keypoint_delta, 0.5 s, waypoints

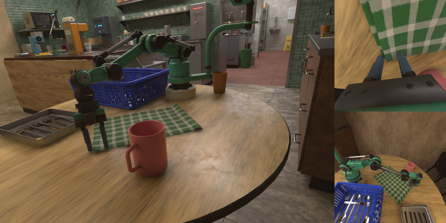R -210 260 462, 13 96 -25, 95 -5 30, 30. Camera 278, -3 36 93, 100 8 0

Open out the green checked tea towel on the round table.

R510501503518500506481502494
